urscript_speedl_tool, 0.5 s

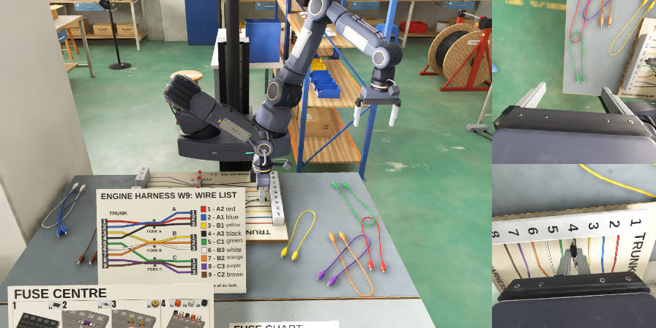R 56 821 1103, 0 100 0, 2 0 -100, 12. L 432 543 1152, 0 100 0, -100 0 -2, 110. Base. Camera 878, 0 52 85, 100 0 0

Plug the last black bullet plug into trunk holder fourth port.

speedl(in_tool([-0.003, -0.001, 0.004, 0.00, 0.00, 0.00]), a=5) # right
rq_move(255) # right
speedl(in_tool([0.000, 0.000, 0.000, 0.00, 0.00, 0.00]), a=5) # left
rq_move(0) # left
set_base([0.000, 0.000, 0.000])
